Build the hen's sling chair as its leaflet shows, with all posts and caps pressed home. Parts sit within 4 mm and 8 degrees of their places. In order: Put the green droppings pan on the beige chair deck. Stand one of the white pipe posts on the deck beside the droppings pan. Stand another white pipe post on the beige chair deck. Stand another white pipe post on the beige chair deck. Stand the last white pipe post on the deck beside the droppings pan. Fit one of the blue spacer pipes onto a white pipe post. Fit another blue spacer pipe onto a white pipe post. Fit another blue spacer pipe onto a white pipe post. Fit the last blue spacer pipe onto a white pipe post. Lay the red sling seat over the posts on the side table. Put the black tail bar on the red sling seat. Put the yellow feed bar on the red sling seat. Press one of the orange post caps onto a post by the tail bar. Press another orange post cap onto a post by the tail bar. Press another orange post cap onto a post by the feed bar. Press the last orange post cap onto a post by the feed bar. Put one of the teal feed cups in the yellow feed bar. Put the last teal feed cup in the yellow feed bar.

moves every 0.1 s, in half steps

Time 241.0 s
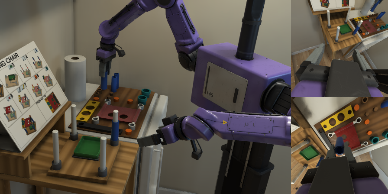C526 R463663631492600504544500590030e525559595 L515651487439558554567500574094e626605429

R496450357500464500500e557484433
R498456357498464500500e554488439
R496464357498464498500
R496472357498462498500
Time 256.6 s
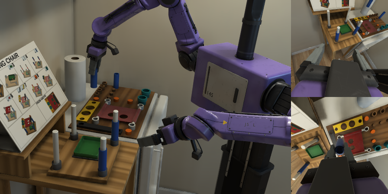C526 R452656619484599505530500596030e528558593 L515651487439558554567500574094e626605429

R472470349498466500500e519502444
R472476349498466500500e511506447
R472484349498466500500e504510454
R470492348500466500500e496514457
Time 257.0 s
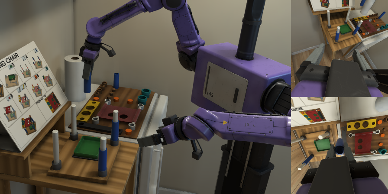C526 R448652596483599502512500599030e530559584 L515651486439558554567500574094e626605429

R468498348500466500500e488518459
R466502350500466500500e482524460
R462504352498466500500e474528461
R460504352498468500500
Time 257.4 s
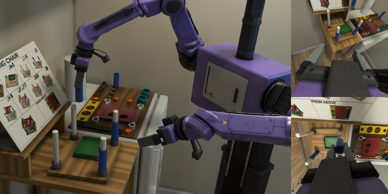C526 R442653573483599499494500600030e528562578 L515651487439558554567500575094e626605429

R460500350498468500500
R460498348498466500500
R462498348498466502500
R462500350498466502500
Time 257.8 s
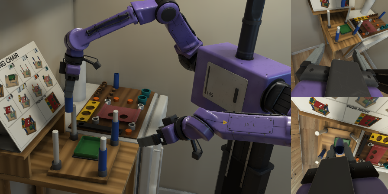C526 R436653550484599496477500597030e523569571 L515651487439558554567500575094e626605429

R465502360498470502500
R468500374498472500500
R474502395498476500500
R478504416498480500500
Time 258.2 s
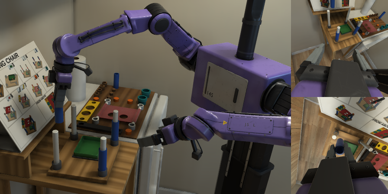C526 R431653531485599494462500593030e516577566 L515651486439558554567500575094e626605429

R485510442
R489518463500492502500
R494522479
R497524490
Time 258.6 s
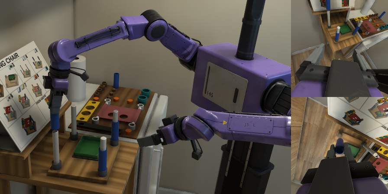C526 R429656524485599493458500591030e512583564 L515651487439558554567500574094e626605429

hold
hold
hold
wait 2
R500502502
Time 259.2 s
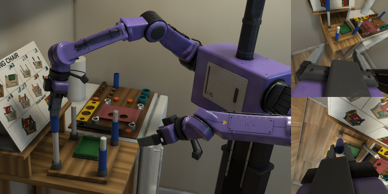C526 R429657524485599493458500591030e512584563 L515651487439558554567500574094e626605429

hold
R502504502
R502506502
R502508500
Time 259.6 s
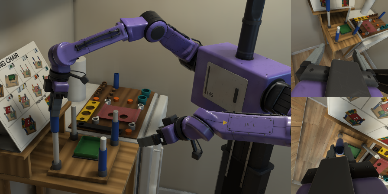C526 R429658524485599493458500591030e512584563 L515651487439558554567500574094e626605429

R502510500
R502512500
R500512500
R500512500
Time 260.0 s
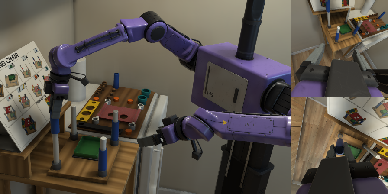C526 R430660524485599493458500591030e512584563 L515651487439558554567500574094e626605429

R502510502
hold
hold
hold
hold
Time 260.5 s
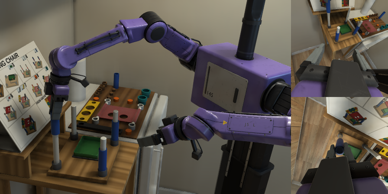C526 R430661524485599493458500591030e512585563 L515651487439558554567500574094e626605429

R500504500
R500508498
R500516500
R500522500
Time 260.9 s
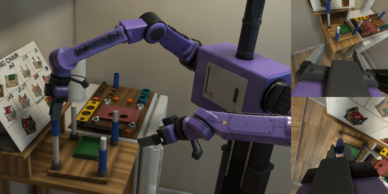C526 R430662524485599493458500591030e512585563 L515651487439558554567500574094e626605429

R498532500
R498540500
R498548498
R500554498
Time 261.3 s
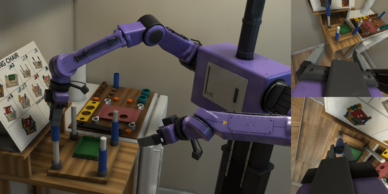C526 R429668524485599493458500591030e511587562 L515651487439558554567500574094e626605429

R500558498
R500560500e491528487
R500560500e491530487
R500558500
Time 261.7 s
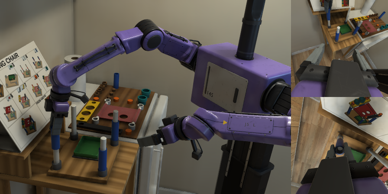C526 R429678524485599493458500591030e509591560 L515651487439558554567500574094e626605429

R500556502
R502556502
R502554502
R502552500
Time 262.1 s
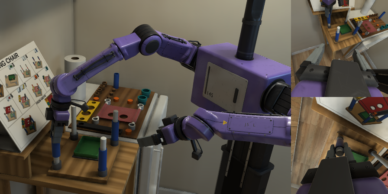C526 R430686524485599493458500591030e508596559 L515651487439558554567500574094e626605429

R500544500
R500536500
R500526500
R500518500
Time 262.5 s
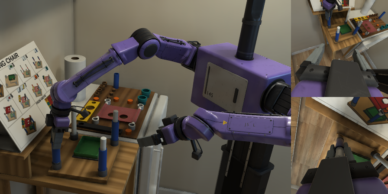C526 R429692524485599493458500591030e507599559 L515651487439558554567500574094e626605429

hold
hold
hold
hold
R500500500500500500520
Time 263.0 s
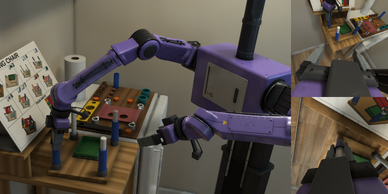C526 R429693524485599493458500591030e506600558 L515651487439558554567500574094e626605429

hold
hold
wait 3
R500492500
R500482500
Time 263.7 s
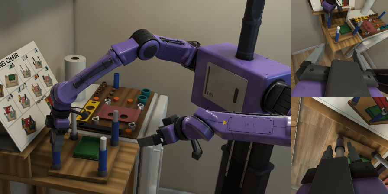C526 R429693524485599493458500591050e506600558 L515651487439558554567500574094e626605429

R500462502
R502444502
R502420502
R503402506
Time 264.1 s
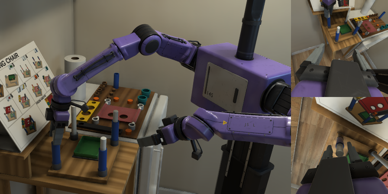C526 R429684524484599493458500591050e508596559 L515651487439558554567500574094e626605429

R511404533500506498500
R520418566500512498500
R526444603500520498500e537418530
R532468626500526498500
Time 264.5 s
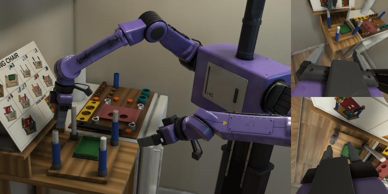C526 R432672534484599493464501593050e512584563 L515651486439558554567500574094e626605429

R533488636500528498500
R531500638500530498500
R531504640502530498500
R531506642502530496500
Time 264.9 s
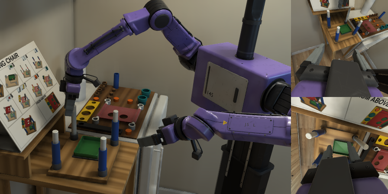C526 R437671555484599496479501598050e517574569 L515651487439558554567500574094e626605429

R532504646502530496500
R534504648500530496500
R536502652500530498500
R538500652500530498500
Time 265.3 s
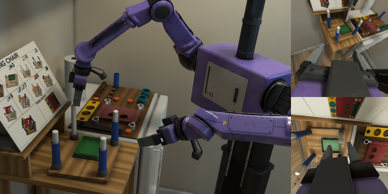C526 R442672578485599498495501600050e518569577 L515651487439558554567500574094e626605429

R536498648500530498500
R534500644502530498500e508482545
R531500642502528498500e502486544
R528504643502528498500
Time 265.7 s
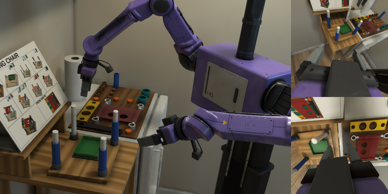C526 R447672601486599501510501599050e519565586 L515651487439558554567500574094e626605429

R530508646500528498500
R532514648500526498500
R534520648500526498500
R534522646502524500500
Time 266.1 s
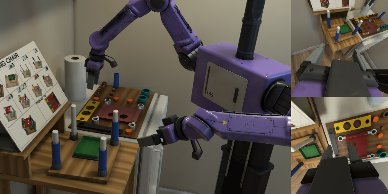C526 R452673623487599502524501597050e518564596 L515651487439558554567500574094e626605429

R534524644502524500500
R533522642502524500500
R531520640502524500500
R531520640502524500500
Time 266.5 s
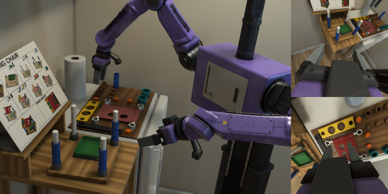C526 R457677645487599504536501593050e516565607 L515651487439558554567500574094e626605429

R531518642502524500500
R531518642500524500500
R530518644500524500500
R532522644500524500500
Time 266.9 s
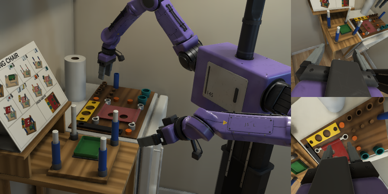C526 R462680667488599505548501588050e514569619 L515651487439558554567500574094e626605429

R532522646502524500500
R532524646502524500500e487548571
R532522646502524500500e480558562
R532522646502524500500e480564562
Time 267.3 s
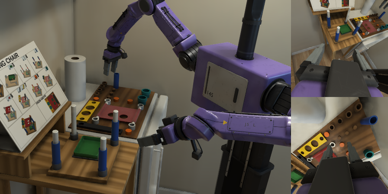C526 R467683689489599507559501581050e512576631 L515651487439558554567500574094e626605429

R530522644502524500500e484570567
R527524641502524500500e484578567
R527526633502522500500e490580565
R526526623502520500500e496580564
